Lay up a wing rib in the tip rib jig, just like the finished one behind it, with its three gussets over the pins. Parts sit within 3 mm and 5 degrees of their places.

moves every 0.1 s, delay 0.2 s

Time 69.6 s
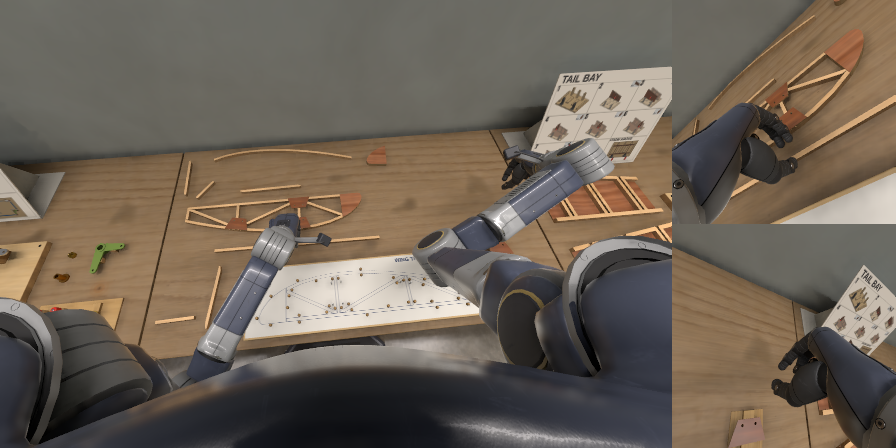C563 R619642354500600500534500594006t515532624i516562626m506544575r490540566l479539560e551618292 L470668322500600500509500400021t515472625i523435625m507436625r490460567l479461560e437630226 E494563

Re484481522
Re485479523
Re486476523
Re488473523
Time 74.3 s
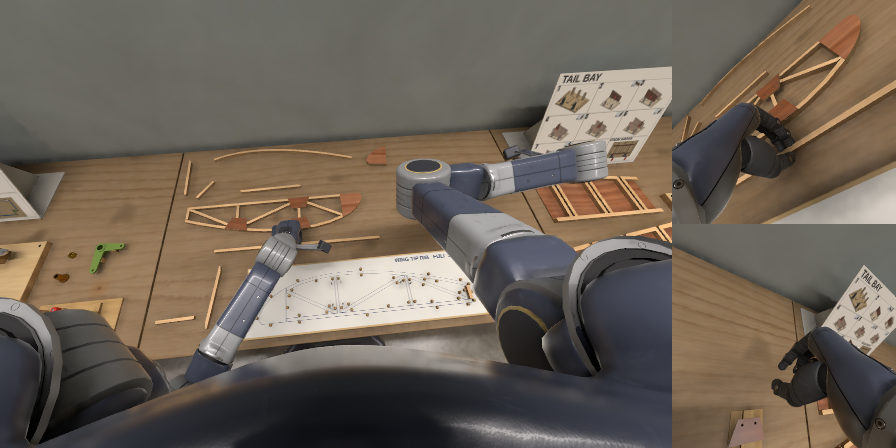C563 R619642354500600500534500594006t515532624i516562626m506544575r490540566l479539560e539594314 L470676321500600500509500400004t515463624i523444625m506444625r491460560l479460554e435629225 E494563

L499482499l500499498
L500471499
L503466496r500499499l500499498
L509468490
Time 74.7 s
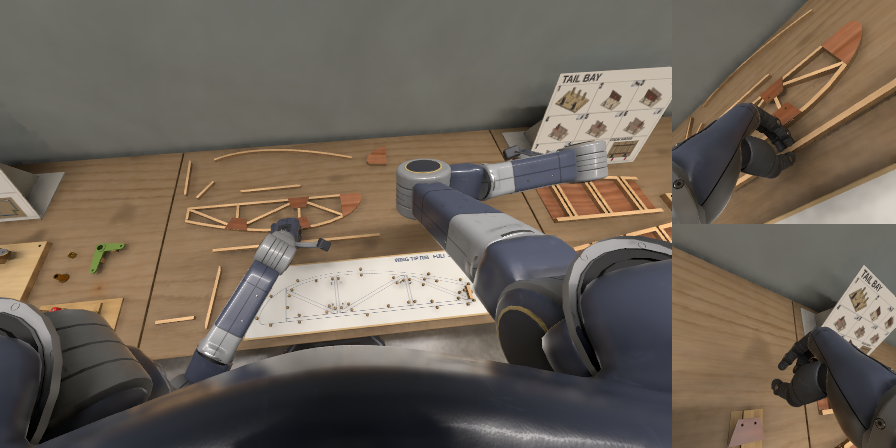C563 R619642354500600500534500594006t515532624i516562626m506544575r490540566l479539560e539594314 L470670321500600501509500400004t515463624i523444625m506444625r490459557l478459552e436629225 E494563

L517477485
L525489481t500492497r500498499
L529497478
L529499475
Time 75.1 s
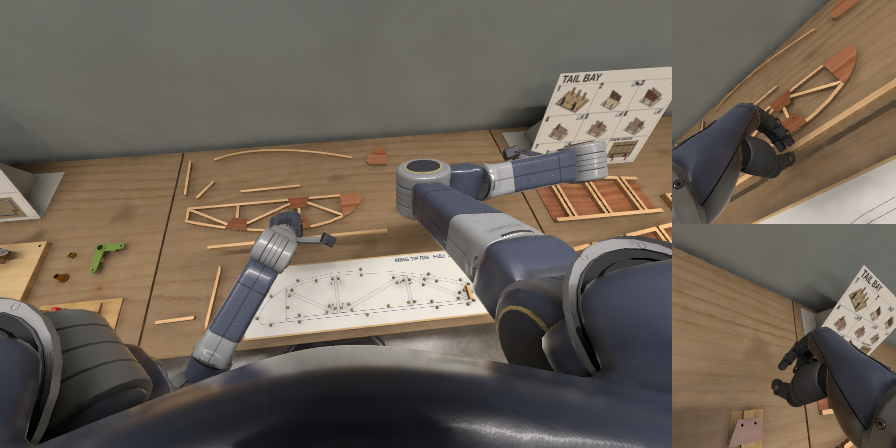C563 R619642354500600500534500594006t515532624i516562626m506544575r490540566l479539560e539594314 L476658317501600501509501400004t515463624i523444625m506444625r490458556l478458551e436629227 E494563

L528499474
L526500475
L526501475
L528501475
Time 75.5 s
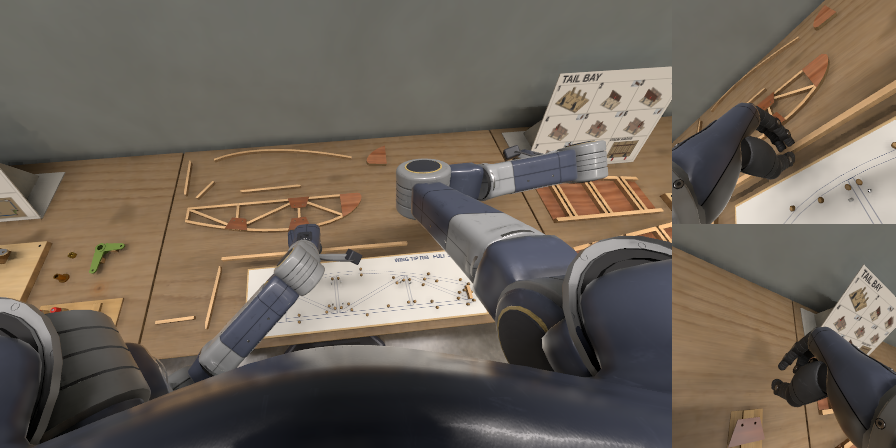C563 R619642354500600500534500594006t515532624i516562626m506544575r490540566l479539560e539594314 L489658306500600501509501400004t515463624i523444625m506444625r490457556l478458550e434630229 E494563

L529500475
L528499475
L528498475
L528497476
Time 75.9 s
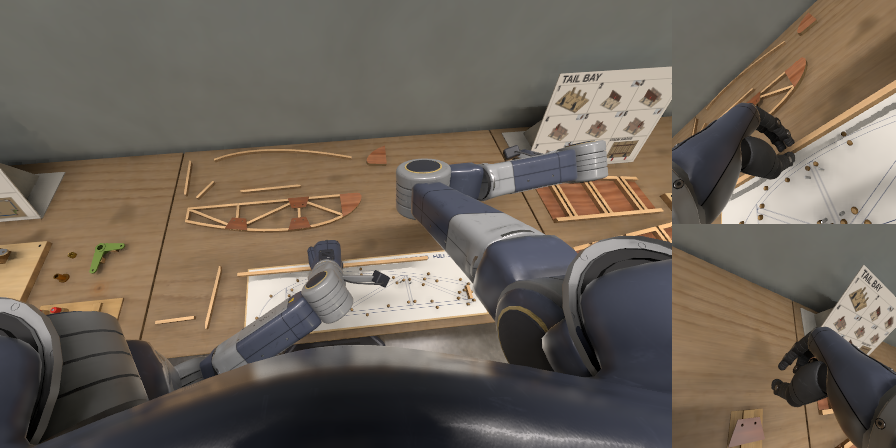C563 R619642354500600500534500594006t515532624i516562626m506544575r490540566l479539560e539594314 L501658295500600501509501400004t515463624i523444625m506444625r490457556l478458550e437630234 E494563

L529498476
L529500476500501499500
L528500475
L527500474
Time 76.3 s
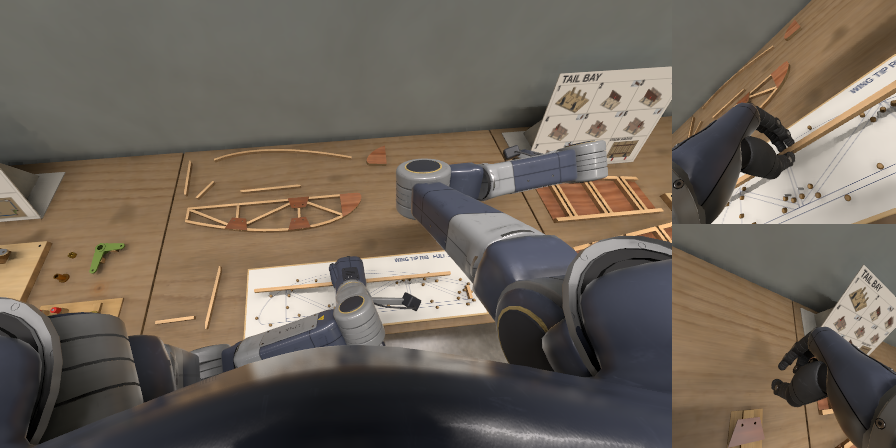C563 R619642354500600500534500594006t515532624i516562626m506544575r490540566l479539560e539594314 L514657285501600501509501400004t515463624i523444625m506444625r490457556l478458550e444631240 E494563

L525504476e521499507
L522511480
L515516486
L505517494
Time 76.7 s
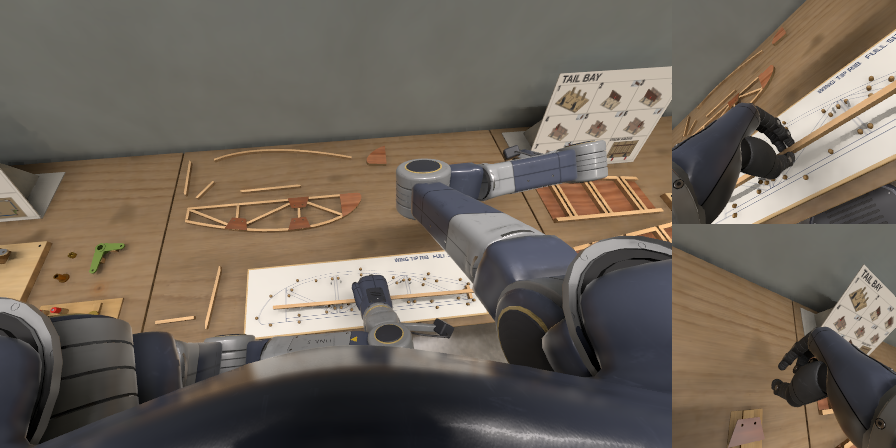C563 R619642354500600500534500594006t515532624i516562626m506544575r490540566l479539560e538594314 L526659275501600501508501400004t515463624i523444625m506444625r490457556l478458550e453631244 E494563

L499512498
L498505499
hold
hold
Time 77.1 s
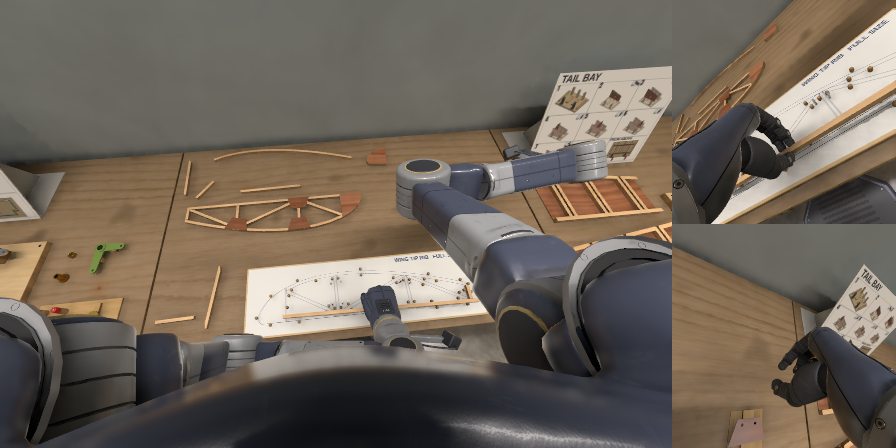C563 R619642354500600500534500594006t515532624i516562626m506544575r490540566l479539560e538594314 L528665272501600501508501400004t515463624i523444625m506444625r490457556l478458550e453631244 E494563

L500500499
L500501500
L501503500500499501500
L501504500
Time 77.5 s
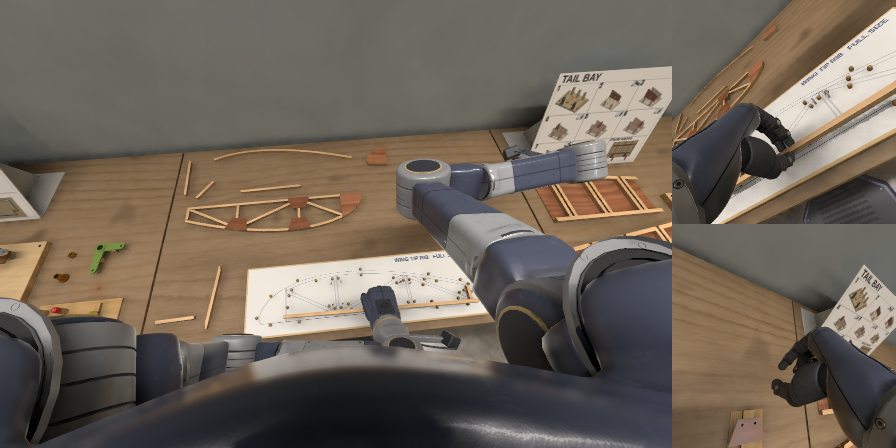C563 R619642354500600500534500594006t515532624i516562626m506544575r490540566l479539560e538594314 L528666273501600501508501400004t515463624i523444625m506444625r490457556l478458550e453631244 E494563

L501504499500499501500
L501504499500499501500
L501504499500499501500
hold
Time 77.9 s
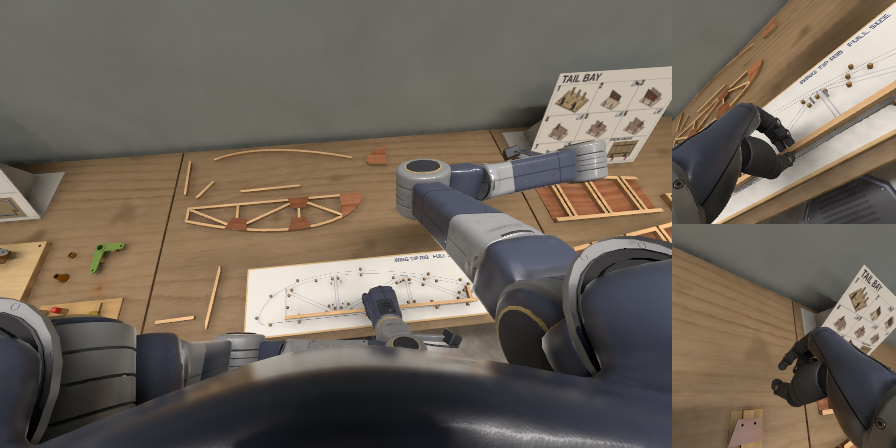C563 R619642354500600500534500594006t515532624i516562626m506544575r490540566l479539560e538594314 L529668273499600501510501401004t515463624i523444625m506444625r490457556l478458550e455631245 E494563

L500501499
hold
hold
hold
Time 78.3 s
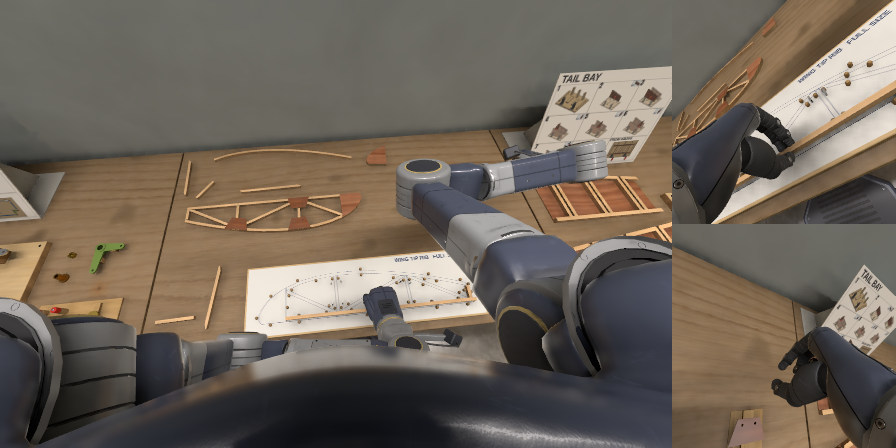C563 R619642354500600500534500594006t515532624i516562626m506544575r490540566l479539560e538594314 L530668273499600501511501401004t515463624i523444625m506444625r490457556l478458550e455631245 E494563

L499499499
hold
L498500498
L497501498
L498502498
L498503499
L499504499
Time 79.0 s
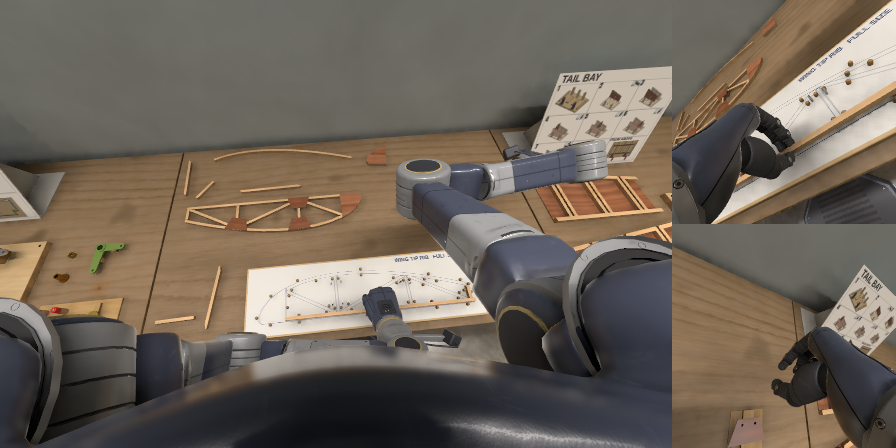C563 R619642354500600500534500594006t515532624i516562626m506544575r490540566l479539560e538594314 L529669273499600501511501401004t515463624i523444625m506444625r490457556l478458550e455631245 E494563

L500503499
L500502499
L500502499
L499502499
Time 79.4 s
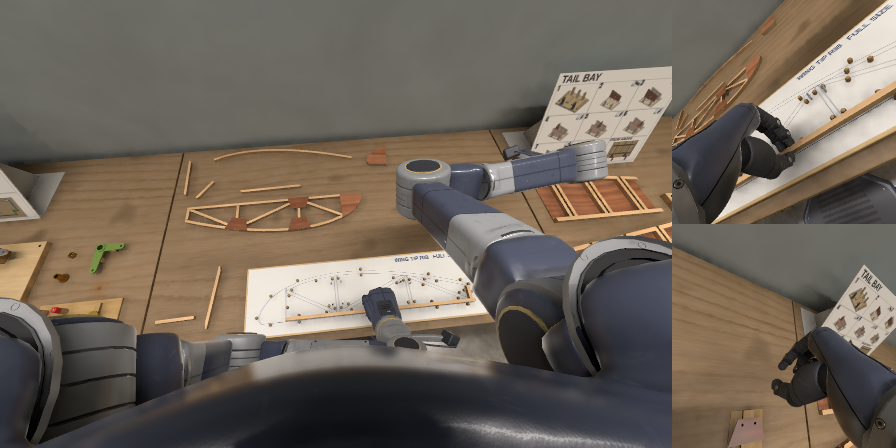C563 R619642354500600500534500594006t515532624i516562626m506544575r490540566l479539560e538594314 L529670273499600501511501401004t515463624i523444625m506444625r490457556l478458550e454631245 E494563

L499501499
hold
L499500499
hold
hold
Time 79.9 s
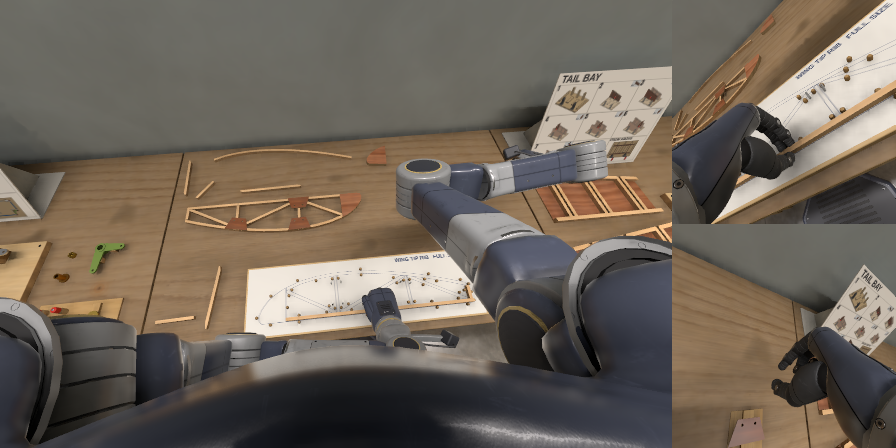C563 R619642354500600500534500594006t515532624i516562626m506544575r490540566l479539560e538594314 L529671273499600501511501401004t515463624i523444625m506444625r490457556l478458550e454631245 E494563

L499500499t501496499i500502499m500502499
Lt499500500i500501500m500501500
L499500498t500502500i500498500m500498500
Lt500503500i500497500m500497500
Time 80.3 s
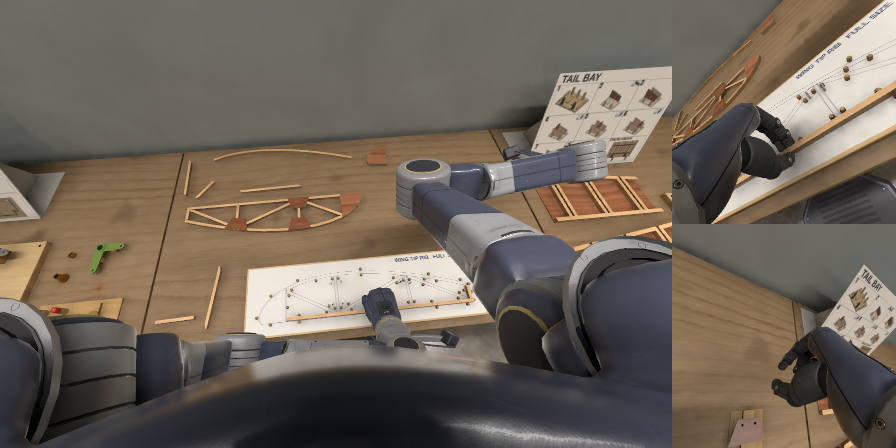C563 R619642354500600500534500594006t515532624i516562626m506544575r490540566l479539560e538594314 L529671273499600501511501401005t515464624i524444625m507444625r490457556l478458550e454631245 E494563

Lt500503500i500496500m500496500
Lt500505500i500494500m500494500r500501502l500501501
Lm500495500r500504504l501502505
Lr500501505l500501504
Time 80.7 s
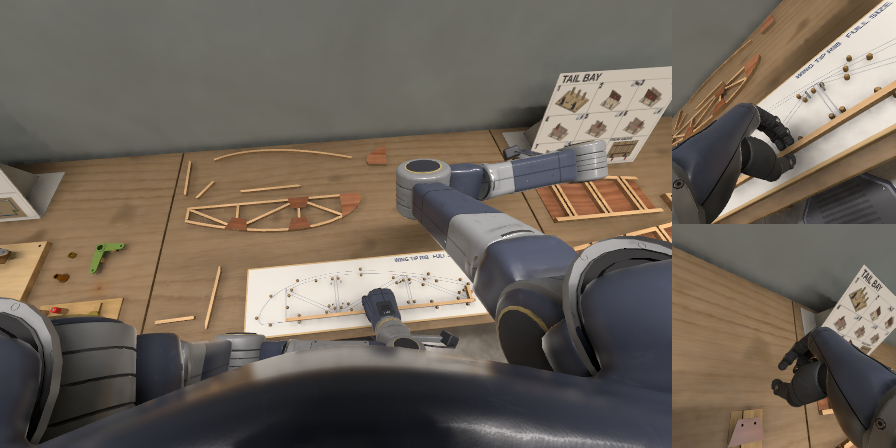C563 R619642354500600500534500594006t515532624i516562626m506544575r490540566l479539560e538594314 L529671272499600501511501401014t514468624i523439625m507439625r490457556l478459551e454631245 E494563

Lt501502500i500498500r500501503l501502504
Lm500499500r500499504l500501504
Ll500501504e501499507
Lr500500503e501499512
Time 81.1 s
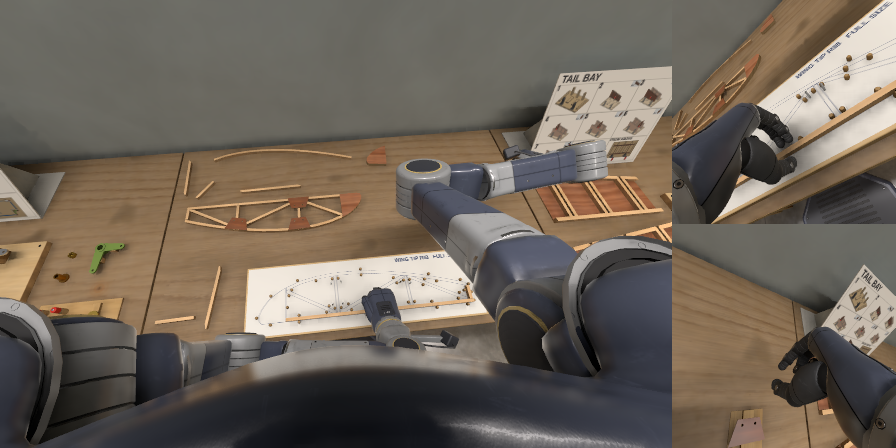C563 R619642354500600500534500594006t515532624i516562626m506544575r490540566l479539560e538594314 L529671272499600501511501401020t515471624i523436625m507436625r490459562l479461556e454631244 E494563

L499500500e501499512
Lr500500502l501500501e501498511
Lr500501501e502498511
Lr500501501e502498512
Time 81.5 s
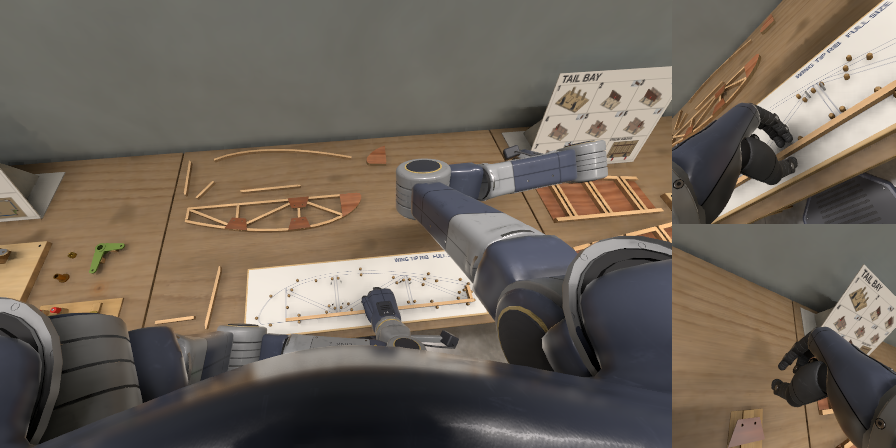C563 R619642354500600500534500594006t515532624i516562626m506544575r490540566l479539560e538594314 L529672272499600501510501401021t515471624i523435625m507435625r490459565l478461559e454630249 E494563

Le502498514
Le502497515
Le503496516
Le504495518
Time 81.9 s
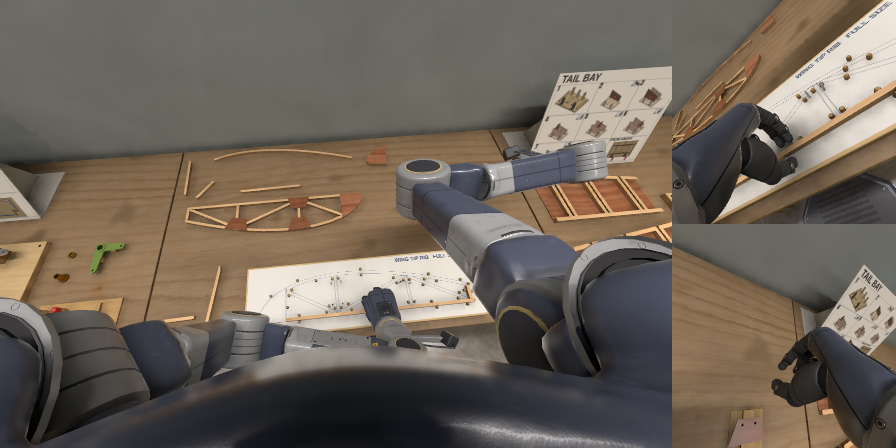C563 R619642354500600500534500594006t515532624i516562626m506544575r490540566l479539560e538594314 L529672272499600501511501401021t515471624i523435625m507435625r490460566l479461560e455629255 E494563

L499494499
L499487499
L496475499e502497506
L491464500
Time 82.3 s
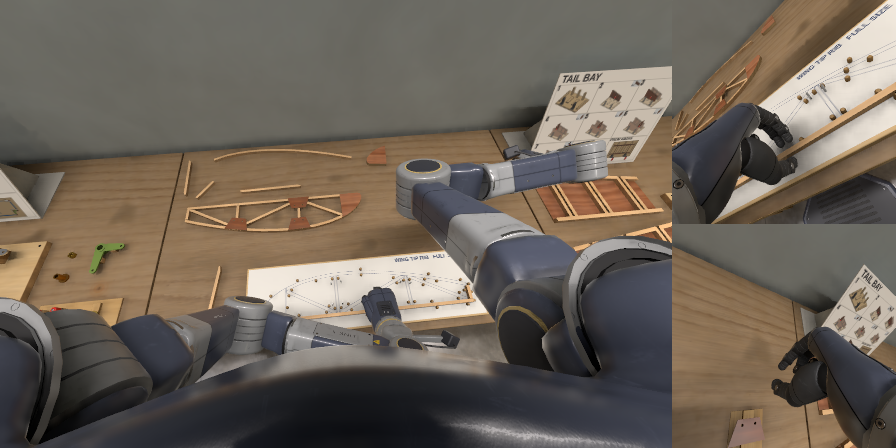C563 R619642354500600500534500594006t515532624i516562626m506544575r490540566l479539560e538594314 L529669272499600501511501401021t515471624i523435625m507435625r490460566l479461560e456628260 E494563

L476471499
L460487497
L458496496
L465498496
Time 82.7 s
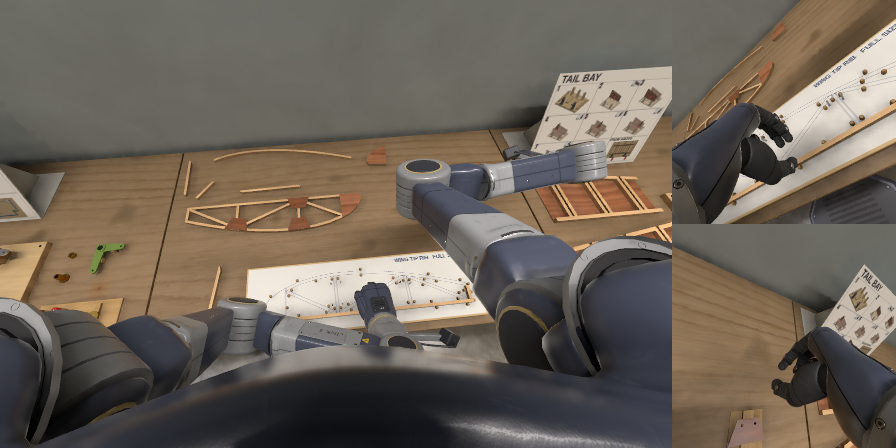C563 R619642354500600500534500594006t515532624i516562626m506544575r490540566l479539560e538594313 L519658272499600500510500401021t515471624i523435625m507435625r490460566l479461560e447630254 E494563

L469500497501499500500e477495416
L466501498501499500500
L458501498
L452501498
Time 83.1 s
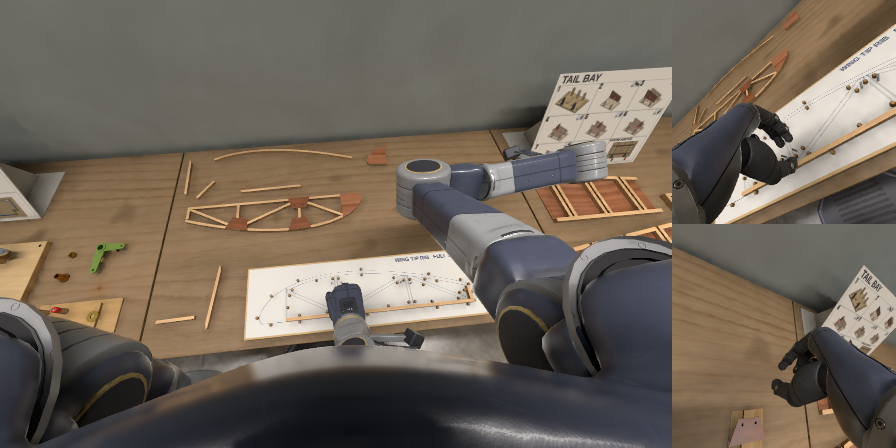C563 R619642354500600500534500594006t515532624i516562626m506544575r490540566l479539560e539594314 L505657272500600500511500401021t515471624i523435625m507435625r490460566l479461560e436628221 E494563

L450500498
L450500498
L450500498
L450501497
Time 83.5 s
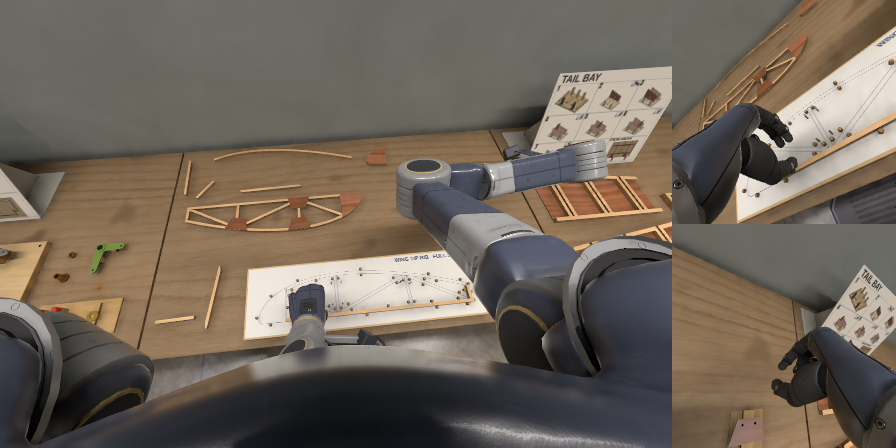C563 R619642354500600500534500594006t515532624i516562626m506544575r490540566l479539560e539594314 L484657271500600500511500401021t515471624i523435625m507435625r490460566l479461560e423614198 E494563

L450502496
L451503496e470458484
L451502497
L460501498
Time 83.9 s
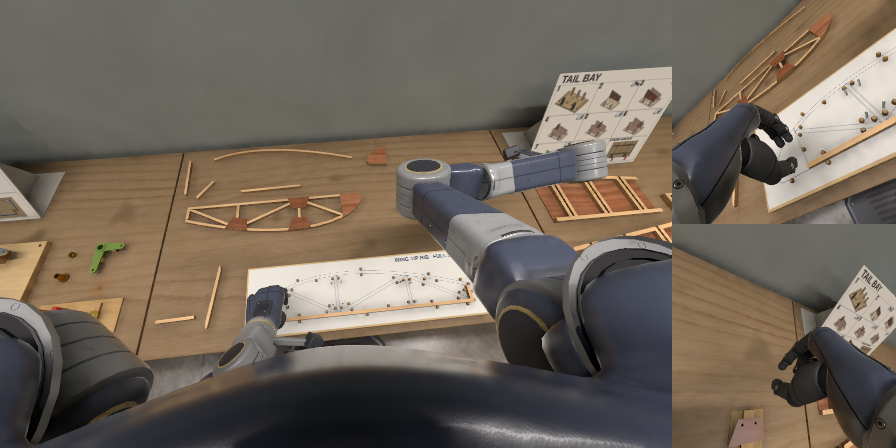C563 R619642354500600500534500594006t515532624i516562626m506544575r490540566l479539560e539594314 L462658270500600500511500401021t515471624i523435625m507435625r490460566l479461560e409596188 E494563

L476500498
L488499498e494490499
L492499498
L492500498500499500500
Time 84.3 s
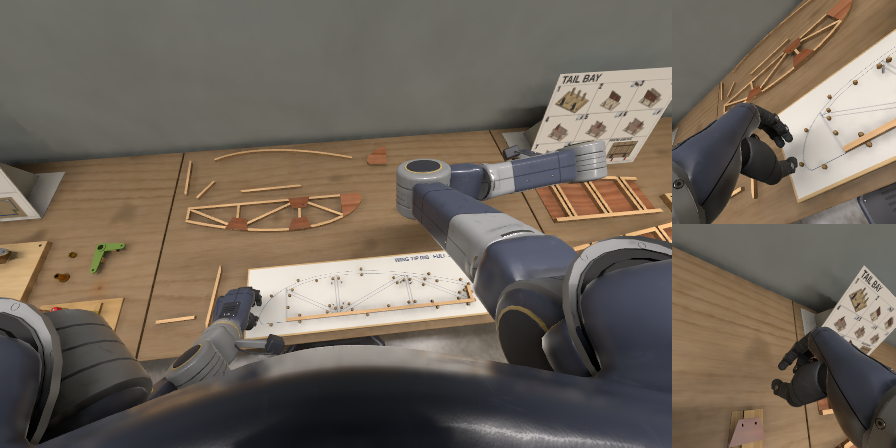C563 R619642354500600500534500594006t515532624i516562626m506544575r490540566l479539560e539594314 L450658270500600500511500401021t515471624i523435625m507435625r490460566l479461560e403585186 E494563

L491502496499499500500e512493488
L492504495498500500500e548495467
L491501498500500500500e579497458
L491498500e574498470
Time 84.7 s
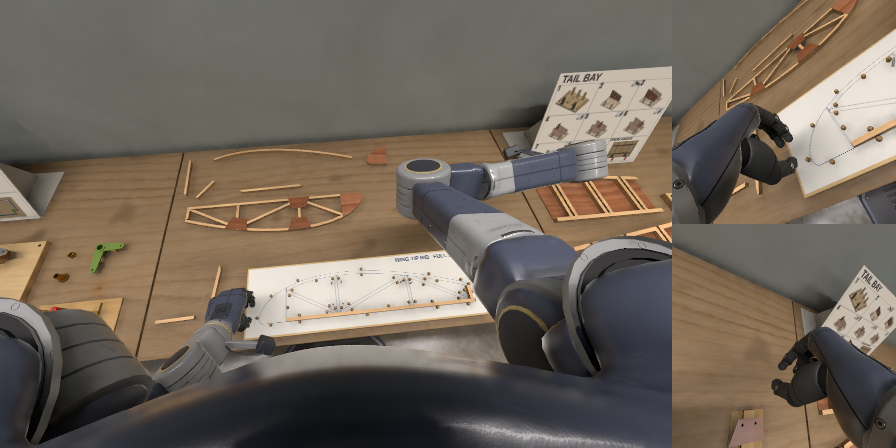C563 R619641354500600500534500594006t515532624i516562626m506544575r490540566l479539560e539594314 L446659269500600498512499401021t515471624i523435625m507435625r490460566l479461560e412582178 E494563

L491498500e553499485
L485499500501500500500e540500493
L473500499e526501496
L464500497e506501499
